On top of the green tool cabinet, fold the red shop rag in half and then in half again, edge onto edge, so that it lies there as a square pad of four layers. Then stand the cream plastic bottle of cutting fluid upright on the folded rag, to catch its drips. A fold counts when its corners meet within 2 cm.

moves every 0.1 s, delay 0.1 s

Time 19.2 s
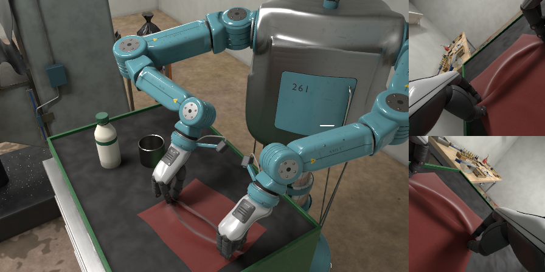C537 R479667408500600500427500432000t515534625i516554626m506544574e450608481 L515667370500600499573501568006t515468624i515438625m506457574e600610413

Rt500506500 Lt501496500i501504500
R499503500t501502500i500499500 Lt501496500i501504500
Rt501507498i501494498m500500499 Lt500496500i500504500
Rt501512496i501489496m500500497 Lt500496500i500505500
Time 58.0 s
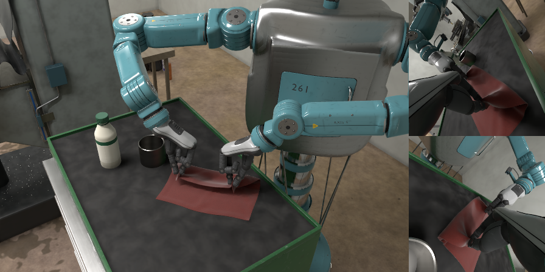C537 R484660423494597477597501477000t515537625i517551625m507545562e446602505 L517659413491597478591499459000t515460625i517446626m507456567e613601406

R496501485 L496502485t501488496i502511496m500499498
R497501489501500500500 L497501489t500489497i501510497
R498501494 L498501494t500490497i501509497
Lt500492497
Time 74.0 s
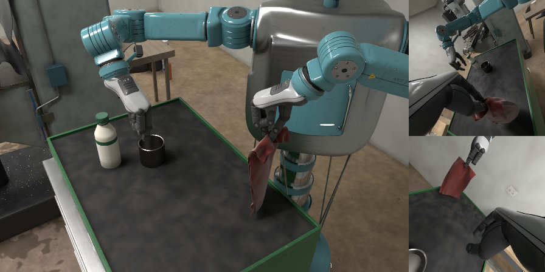C537 R462626421499600501560501420012t515528624i515566625m506544574e446596507 L533615405500600500596500471000t517463625i521448626m506455563e623587403

hold
hold
hold
hold
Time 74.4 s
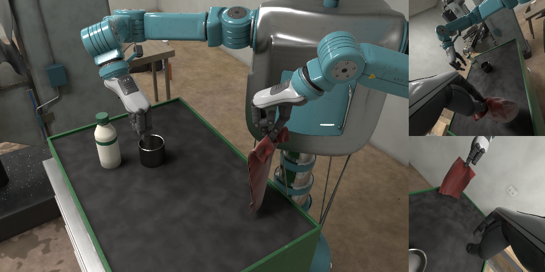C537 R462626421499600501560501420012t515528624i515566625m506544574e446595507 L533615405500600500596500471000t517463625i521448626m506455563e623587403

hold
hold
hold
hold
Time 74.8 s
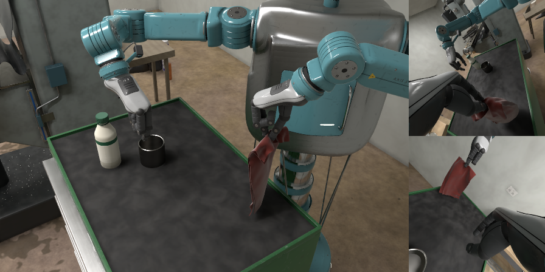C537 R462626421499600501560501420012t515528624i515566625m506544574e446595507 L533615405500600500596500471000t517463625i521448626m506455563e623587403

hold
hold
hold
L495502502
L490505504
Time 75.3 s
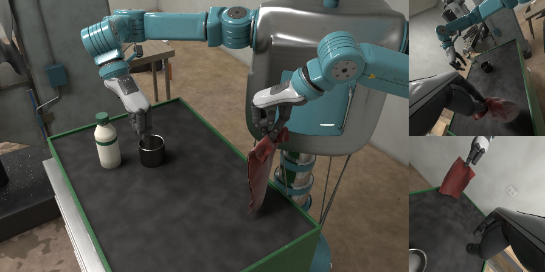C537 R462626421499600501560501420012t515528624i515566625m506544574e446595507 L533615405500600500596500471000t517463625i521448626m506455563e623587403

L485509505
L481511505500500501500
L478514507
L478516507500500501500
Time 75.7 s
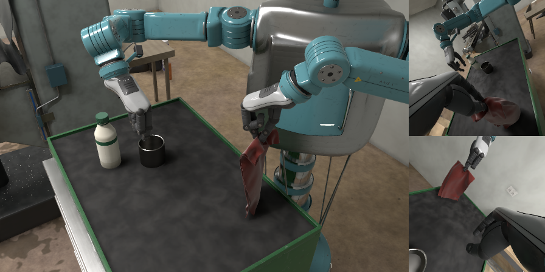C537 R462626421499600501560501420012t515528624i515566625m506544574e446595507 L527619407500600500596500471000t517463625i521448626m506455563e618588404

L478517507500500502500e485500505
L478519507e487495505
L480520506500500502500e487497505
L481521505501500502500e487504506
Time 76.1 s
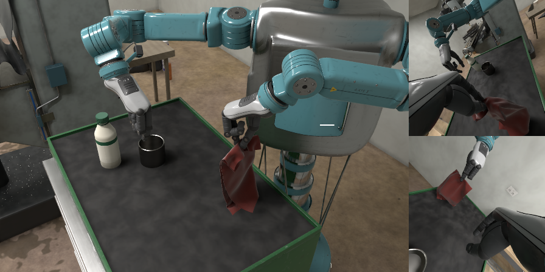C537 R462626421499600501560501420012t515528624i515566625m506544574e446596507 L517626410498600501596502471000t517462625i521448626m506455563e611589407

L482521505501500502500
L482523507500500502500t500485495
L481523506500500502500
L481522505500500502500
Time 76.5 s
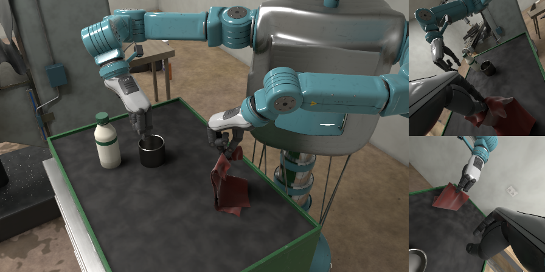C537 R462626421499600501560501420012t515528624i515566625m506544574e446596507 L509635413496600502596504471000t517462625i521448626m506455563e604592409

L482522505500500502500
L483522506500500503500
L484521505
L487519504
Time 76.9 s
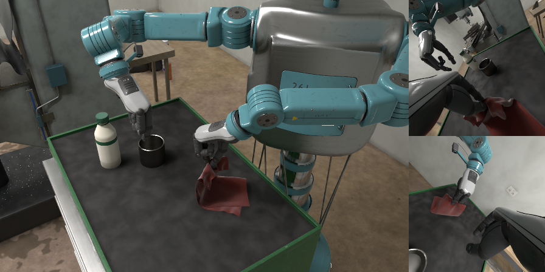C537 R462626421499600501560501420012t515528624i515566625m506544574e446596507 L501645415493600502595507471000t517462625i521448626m506455563e598599413

L491515503500500501500
L494512502
L497507501
hold
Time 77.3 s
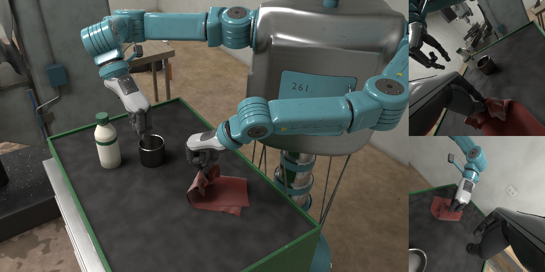C537 R462626421499600501560501420012t515528624i515566625m506544574e446596507 L497652417492600503595509471000t517462625i521448626m506455563e594604417

hold
hold
hold
hold
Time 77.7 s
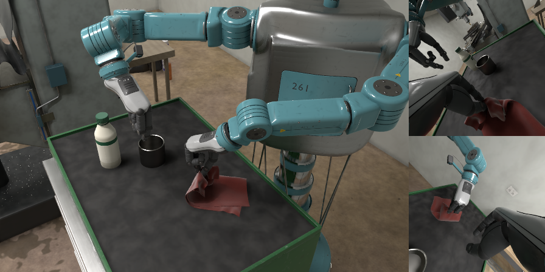C537 R462626421499600501560501420012t515528624i515566625m506544574e446596507 L497652417492600503595509471000t517462625i521448626m506455563e593604417

L498505500500495499500
L496512501500490497500
L494518503500487496500
L494521503499485496500
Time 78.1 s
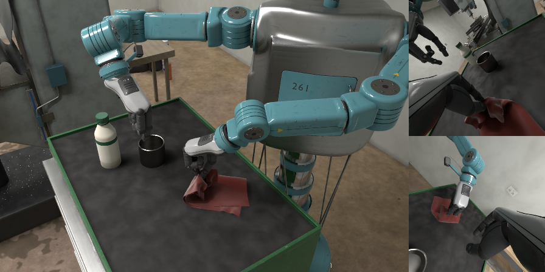C537 R462626421499600501560501420012t515528624i515566625m506544574e446596507 L496656417494600502598506480000t516462625i521448626m506455563e593604417

L496520502499488496500e494509506
L498516501499492497500e495513505
L499513501500495498500
L499509500500497498500
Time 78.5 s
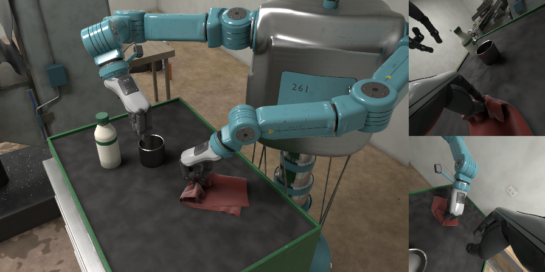C537 R462626421499600501560501420012t515528624i515566625m506544574e446596507 L494664418499600501600501495000t516462625i521448626m506455563e590607420

hold
hold
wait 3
Rt500498500i500503500 Lt500488496i498512495m500500501
Lt499499498i497501499m500501505
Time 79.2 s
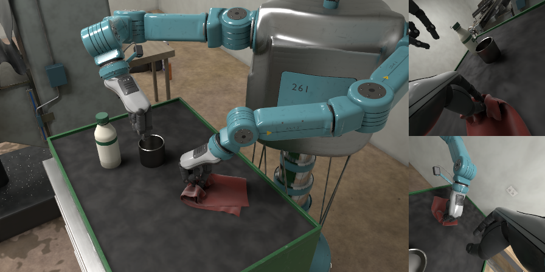C537 R462626421499600501560501420012t515528624i515566625m506544574e446596507 L494665418501600501600499497000t516462625i521448626m506455563e589608421

Lt499512499i496484500m500499507
Lt500517500i497481500m500501509
Lt500518500i497478499m500501508
Lt500509500i498489499m500502505
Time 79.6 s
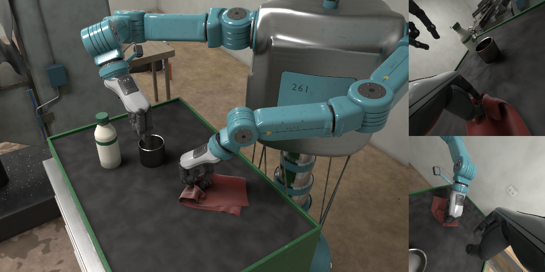C537 R462626421499600501560501420015t515526624i515568625m506544574e446596507 L494665418501600501600499497009t515470624i516438626m506455569e589608421

Lm500500502
hold
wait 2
R502501500500499500500 L500496500
R504503500500497500500 L500487500
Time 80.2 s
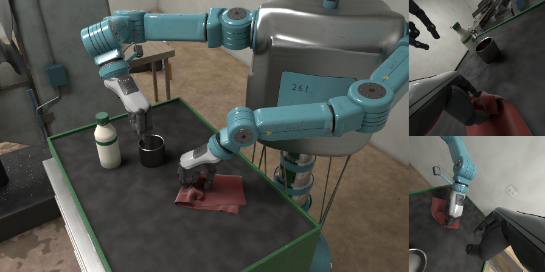C537 R462626421499600501560501420015t515526624i515568625m506544574e446596507 L494665418501600501600499497023t515480624i515427625m506456574e589608421

R508505500500494499500 L503478499500498500500
R511506499500491499500 L507473497500495500500
R514508499500489500500 L512476493500490500500
R516510499499487500500 L518485491500485500500e520490484
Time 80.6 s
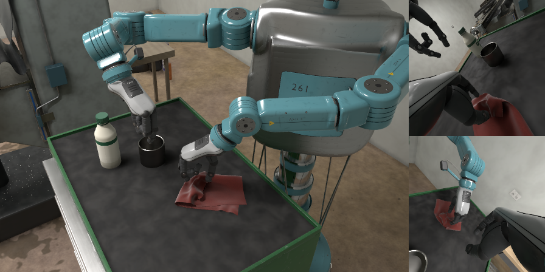C537 R465628421500600500567500425015t515526624i515568625m506544574e446597505 L496657417501600500600499501023t515480624i515427625m506456574e591603418

R517511500499486500500 L521493490500482500500e523496484
R518512499500487500500 L522496490500482501500
R518512499500487500500 L521497489500482500500
R518512499500486500500 L521498489500481500500e516502491
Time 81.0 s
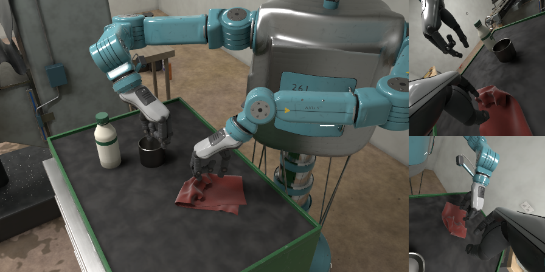C537 R472633420500600500580500440015t515526624i515568625m506544574e446599502 L504653413500600500597500525023t515480624i515427625m506456574e600600412

R517513499500486500500 L520499490500481500500e514506493
R517514498500487500500 L520501490500482500500
R517514498500487500500 L518502490500482499500
R518514499500486500500 L517503491500482499500
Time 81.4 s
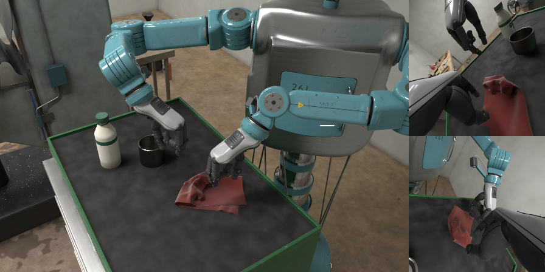C537 R480638420500600499590500457015t515526624i515568625m506544574e446601497 L513652408499600500587501550023t515480624i515427625m506456574e607601408

R518514499500486499500 L516504491500481500500
R518514498501487500500 L516506491500481500500
R516515498501488500500 L514506491500483500500
R513515498500489500500 L512506492500486499500e502511500
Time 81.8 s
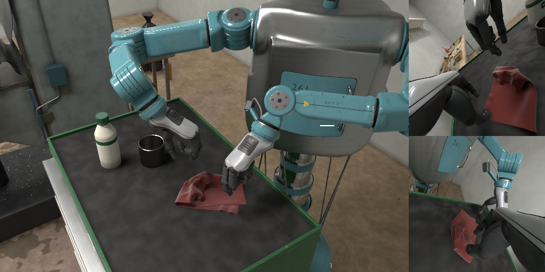C537 R488644419500600500597500476015t515526624i515568625m506544574e448605490 L520654405499600500569501572023t515480624i515427625m506456574e610602407

R510513498499491500500 L509505494500488499500e501513501
R507511498500493500500 L507504496500490500500
R504508499500495500500 L505502497500494500500
R502504500
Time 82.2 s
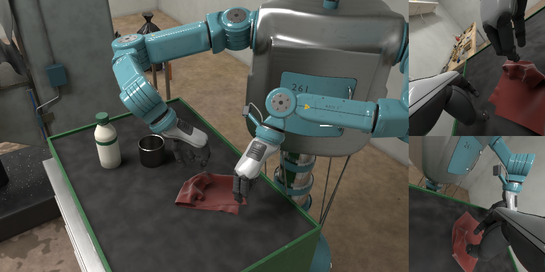C537 R492650418500600500599500490015t515526624i515568625m506544574e449608485 L524656402499600500555500584023t515480624i515427625m506456574e610606407

hold
hold
hold
hold
L495508503500498500500t500498500i500501500
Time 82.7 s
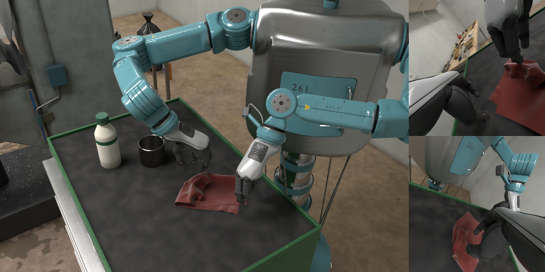C537 R493651418500600500600500492015t515526624i515568625m506544574e449608485 L525656401500600500553500585023t515480624i515427625m506456574e610606407

L490517505500497499500t501494500i501503500
L491520505t500497500i500501500
L494519503500499500500t500498500i500501500e494515506
L498514501t500494499i500506499m500500499e498517505
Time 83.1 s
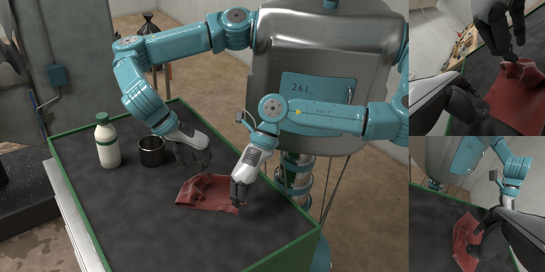C537 R493651419500600500600500492015t515526624i515568625m506544574e449608485 L522662403501600500551499586018t515476624i515428625m506456574e607609409

L500510501t500499500i500499500m500501500e500514503
R500501500 L500505500t500496499i500504500m500500499e501506501
Lt500503501i500499501m500500501e500503501
Lt500503500
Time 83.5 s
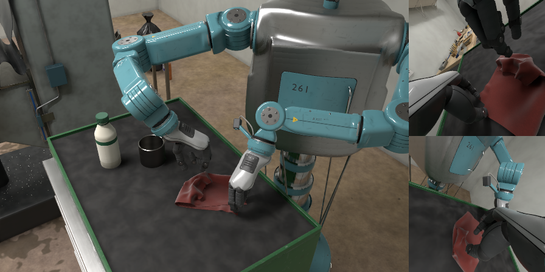C537 R493651418500600500600500492015t515526624i515568625m506544574e449608485 L521666403500600500550500586015t515473624i515430625m506457574e606614411

hold
Lt500502500
hold
hold
hold
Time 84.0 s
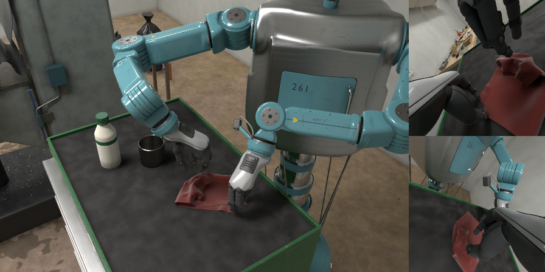C537 R493651418500600500600500492015t515526624i515568625m506544574e449608485 L521666403500600500550500586018t515476624i515430626m506456574e606614411

L500501500
L500502500
hold
hold
L500501500
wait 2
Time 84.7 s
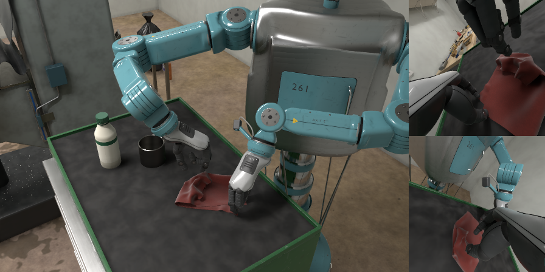C537 R493651418500600500600500492015t515526624i515568625m506544574e449608485 L521667403500600500551500586018t515476624i515430626m506456574e606615411

hold
L500501500
Li500501500
L500502500
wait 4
L500502500500501500500t500495500i500506500
L500502498500503500500
L499501497500504500500i500506500
L499501497500504500500t500495500i500506500
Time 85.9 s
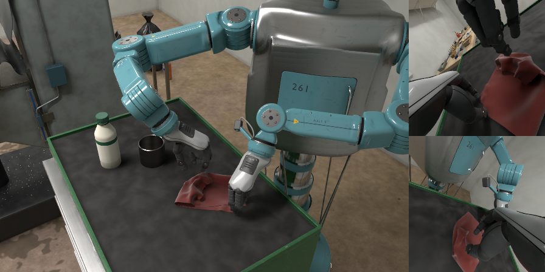C537 R493651419500600500600500492015t515526624i515568625m506544574e449608485 L521667403500600500553500585012t515473624i515435626m506456574e607615411

L499502497500505500500t500496500i500506500
L499501497500505500500t500496500i501506500
L499501497500505500500t500496500i501507500
L499502497500505500500t500496500i501507500
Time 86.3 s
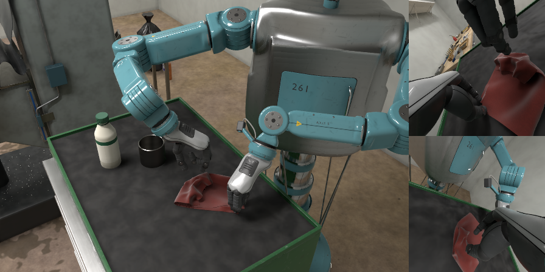C537 R493651419500600500600500492015t515526624i515568625m506544574e449608485 L521667401500600500559500581005t515469624i516441626m506456574e608615410

L499502497500504500500t500495500i501507500
L499502497500504500500t500495500i501507499
L499501496500505500500t500495500i501507498
L499501496501505499500t500495500
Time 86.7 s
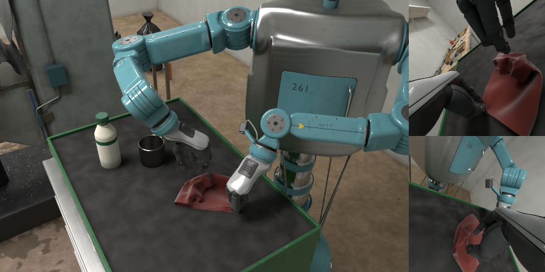C537 R493651419500600500600500492015t515526624i515568625m506544574e449608485 L520667400500600499564501577000t516464625i517449626m506456574e609614410

L499502497501504500500t500494500
L499502499500502500500t500496499i500501500
Lt500492497i501506498m500500498
L500502500t500490496i501509497m500500497
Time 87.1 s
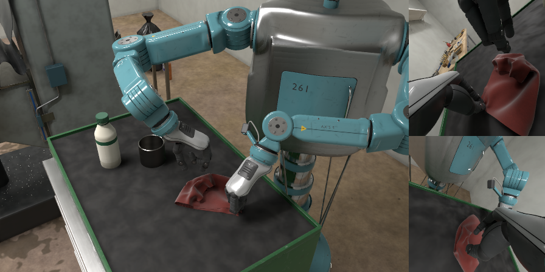C537 R493651419500600500600500492015t515526624i515568625m506544574e449608485 L520667399500600500567500574000t515461625i517450625m506456574e609614409

hold
Lt501490497m500500497
Lm500500497
L500499500t501493498i501506498
L500498500t501502499i500495500m500500501
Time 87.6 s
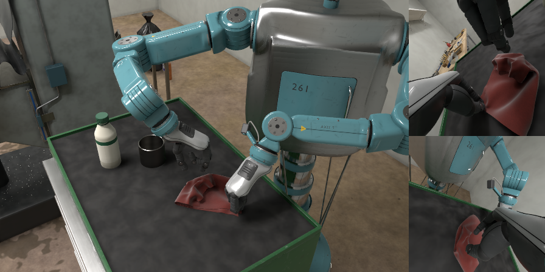C537 R493651418500600500600500492015t515526624i515568625m506544574e449608485 L520667399500600500567500574000t515461624i517451625m506456570e609614409

L500492500t500511500i498484501m500500504
L500482500t500514500i498480501m500500505
L501477504500504500500
L503477509500511500500t500507500i499490499
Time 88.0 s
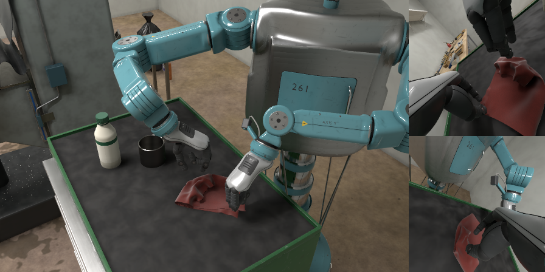C537 R493651418500600500600500492015t515526624i515568625m506544574e449608485 L520662400500600500568500574010t515471624i515437626m506456573e610612409

L504481513500516500500
L505488515500518500500
L504493515500518500500
L504496515500518500500e510496496
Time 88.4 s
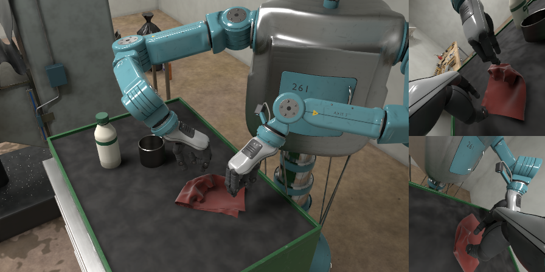C537 R493651418500600500600500492015t515526624i515568625m506544574e449608485 L522655405500600499583500556017t515475624i515431625m507456574e614609406

L504497513501518500500e510496496
L503498513501518500500e508498497
L502499512500518500500e507500498
L502500511500518500500e505500499
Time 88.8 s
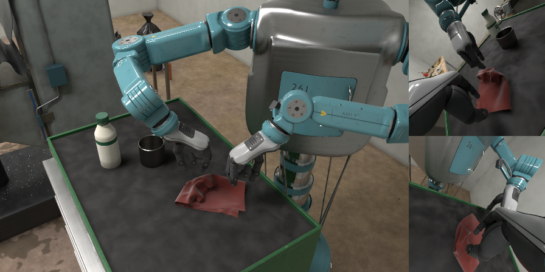C537 R493651418500600500600500492015t515526624i515568625m506544574e449608485 L523654411500600500595500532017t515475624i515431625m507456574e618608405

L502501510501518500500e504501499
L501502510501518500500e504501499
L501503509500518500500
L501502509500518500500
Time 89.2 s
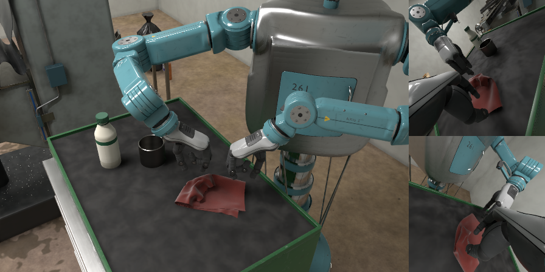C537 R493651418500600500600500492015t515526624i515568625m506544574e449608485 L524655416500600500600500505017t515475624i515431625m507456574e619608404

L501502509500517500500
L501502508500515500500
L501502507500512500500
L501502505500509500500
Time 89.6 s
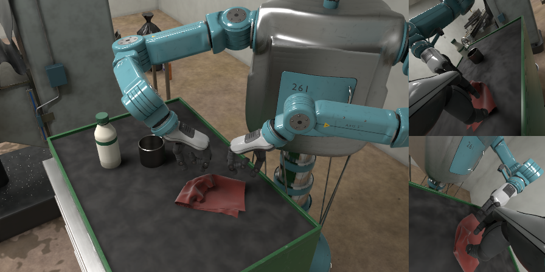C537 R493651418500600500600500492015t515526624i515568625m506544574e449608485 L524655419500600500598500482017t515475624i515431625m507456574e619609405

L500501503501506500500
hold
hold
hold
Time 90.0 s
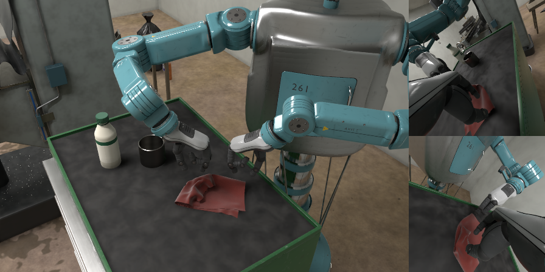C537 R493651418500600500600500492015t515526624i515568625m506544574e449608485 L524656420500600500597501475017t515475624i515431625m507456574e618610405

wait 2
L500500498501496500500t500494500i500505500
L500500495503492501500
L500500491505488502500
L500500489507485502500t500499500i500501500
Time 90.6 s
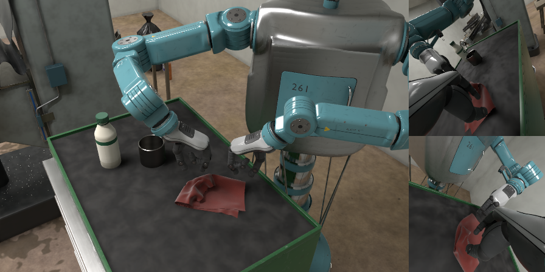C537 R493651418500600500600500492015t515526624i515568625m506544574e449608485 L524656419499600503598502482010t515471624i515434625m507456574e619610405

L500500489507484502500t501496499i501505499m500500498
L500500489507483502500t500501500i500501500m499500500
L500500489507483502500t500496499i500504499m500500499
L500501489507483502500t500501501i500500501m500500501e507502499
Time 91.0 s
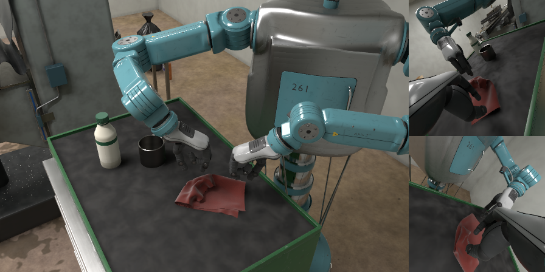C537 R493651418500600500600500492015t515526624i515568625m506544574e449608485 L524655414494599513600505507007t515469624i516437625m506456573e623613404

L499501489507483502500t500498500i500502500e506502499
L499501489507484502500t501495499i501505499m500500498e506504500
L500502489507484502500t500501500i500499500m500500501e506506501
L500503488507483502500m500500501e505507501
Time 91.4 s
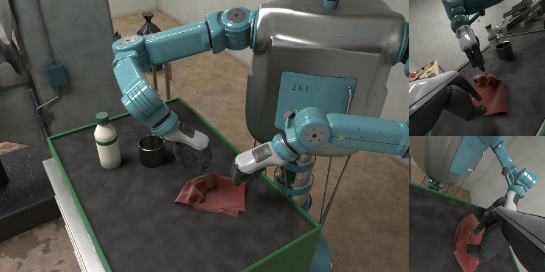C537 R493651418500600500600500492015t515526624i515568625m506544574e449608485 L523656410487597521595506532002t516466624i516440625m506456573e625614404

L499504488507483502500e504508501
L499504488507483502500e504508501
L499505488507483502500e503508502
L499506489507484502500
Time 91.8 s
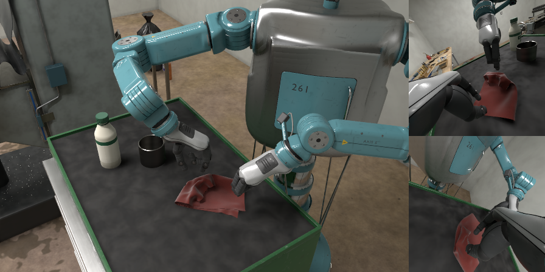C537 R493651418500600500600500492015t515526624i515568625m506544574e449608485 L523657405478594527583504555007t515469624i516437625m506456574e627617405

L499508489507484502500
L499509488507484502500
L499512489506486502500
L499513492504489502500
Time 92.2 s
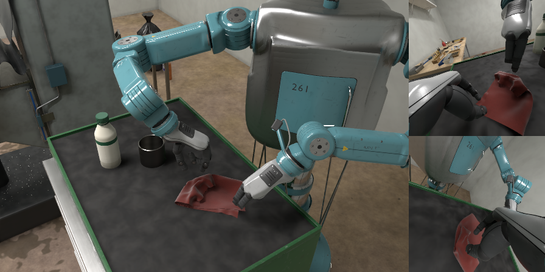C537 R493651418500600500600500492015t515526624i515568625m506544574e449608485 L522661400468590531568499573007t515469624i516437625m506456574e627621406

L499514497502494501500
L499512499
L500508500
hold
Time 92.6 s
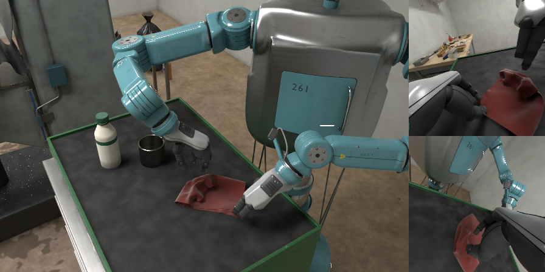C537 R493651418500600500600500492015t515526624i515568625m506544574e449608485 L521666399465588531562498578007t515469624i516437625m506456575e627626408

hold
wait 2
L500501500
L499503500
L499505500
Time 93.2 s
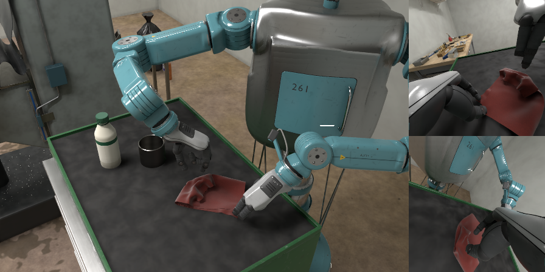C537 R493651418500600500600500492015t515526624i515568625m506544574e449608485 L521667399465588530562498578007t515469624i516437625m506456575e627626408

L500504500
L500504500
Li499500500
hold
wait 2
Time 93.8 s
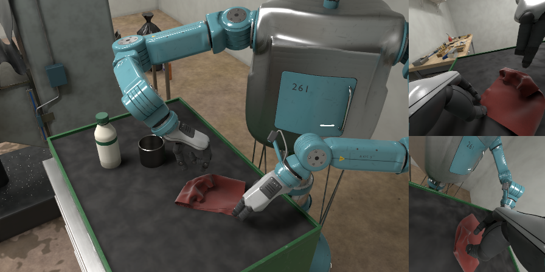C537 R493651419500600500600500492015t515526624i515568625m506544574e449608485 L521667399464588530563498578007t515469624i515438625m506456574e627627408

hold
L500503500t499495500i500504500
L499503498t500495500
L498503497
L497503496t500495500i501505500
L497503496t499495500
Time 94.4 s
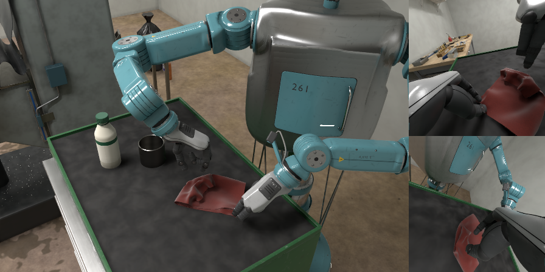C537 R493651419500600500600500492015t515526624i515568625m506544574e449608485 L521667398464588531563498578002t516466625i516442625m506456574e626627408

L497503496i501504501
L497503496t498494499i500504500
L498503497t498493499i500505499
L499502498i500506499
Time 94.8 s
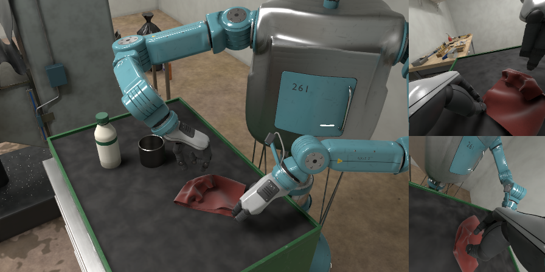C537 R493651419500600500600500492015t515526624i515568625m506544574e449608485 L519667397465588531563498578000t517462625i517447626m506456574e625626408

Lt499494500
Lt499493499
Lt499492499i501505499
L500503499t498494498i500502499
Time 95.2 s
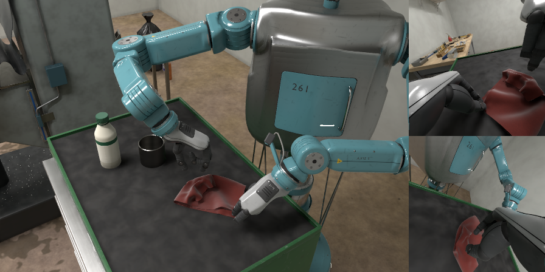C537 R493651419500600500600500492015t515526624i515568625m506544574e449608485 L519667397465588531563498578000t517461626i517448626m506456574e625626408

Lt499490497i501507498m500500498
Lt499487496i502510497m500500497
Rt504501501i500504501m500500501 Lt499487496
Rt527514498i499521500m499502517 Lm500500497
